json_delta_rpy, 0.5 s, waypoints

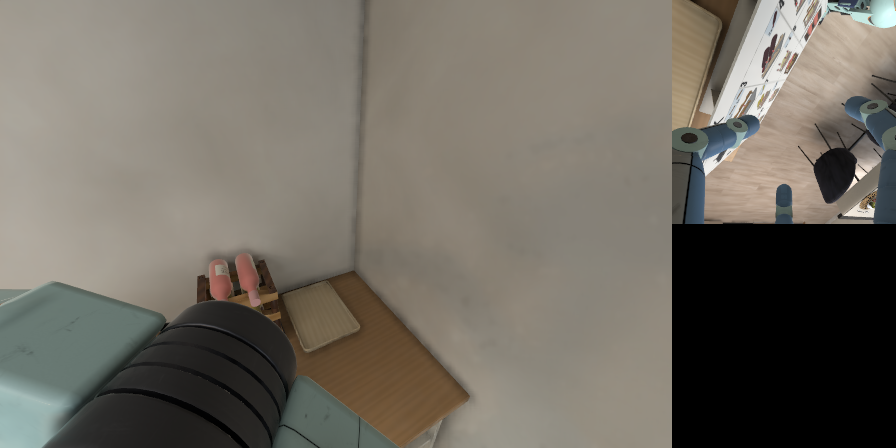R 305 489 326, -24 0 -97, -97 1 24, 99, tips 0 -34 147, 60 34 147, -60 34 146. Base. Camera 51 169 743, 80 -41 -44, -45 -89 0

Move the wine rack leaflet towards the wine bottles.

{"arm": {"position": {"x": 18.0, "y": -0.5, "z": 0.3}, "rotation": {"roll": 0.0, "pitch": 0.0, "yaw": -0.5}, "thumb": {"thumb_x": 0.0, "thumb_y": 0.1, "thumb_z": 0.5}, "index": {"index_x": -0.1, "index_y": -0.1, "index_z": 0.0}, "middle": {"middle_x": 0.0, "middle_y": 0.8, "middle_z": 0.3}}, "base": {"forward": 0.3, "left": 0.0, "turn_left": 0.0}}
